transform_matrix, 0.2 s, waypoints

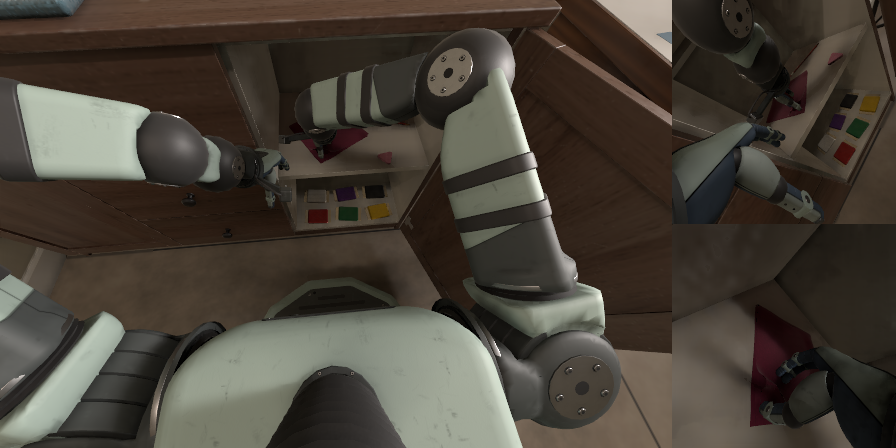R 589 -10 449, 0 0 -100, 99 -16 0, 36, tips 13 15 104, 20 64 105, 5 64 105, -8 33 55. L 409 95 541, 0 0 -100, -97 26 0, 81, tips 13 11 103, 20 -89 104, 6 -89 106, -8 -34 55. Camera 114 -5 947, 42 -4 -91, -9 -100 0
right matrix: 0.155 0.988 0.002 0.589 0.988 -0.155 0.002 -0.010 0.002 0.002 -1.000 0.449; gripper: 0.036; thumb: 0.013 0.015 0.104; index: 0.020 0.064 0.105; middle: 0.005 0.064 0.105; ring: -0.008 0.033 0.055
left matrix: -0.256 -0.967 -0.001 0.409 -0.967 0.256 -0.004 0.095 0.005 0.000 -1.000 0.541; gripper: 0.081; thumb: 0.013 0.011 0.103; index: 0.020 -0.089 0.104; middle: 0.006 -0.089 0.106; ring: -0.008 -0.034 0.055

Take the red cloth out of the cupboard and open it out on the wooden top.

right matrix: 0.155 0.988 0.003 0.589 0.988 -0.155 0.001 -0.010 0.002 0.003 -1.000 0.447; ring: -0.008 0.034 0.055
left matrix: -0.256 -0.967 -0.002 0.409 -0.967 0.256 -0.004 0.095 0.004 0.001 -1.000 0.541; thumb: 0.012 0.011 0.104; middle: 0.006 -0.090 0.106; ring: -0.009 -0.034 0.055
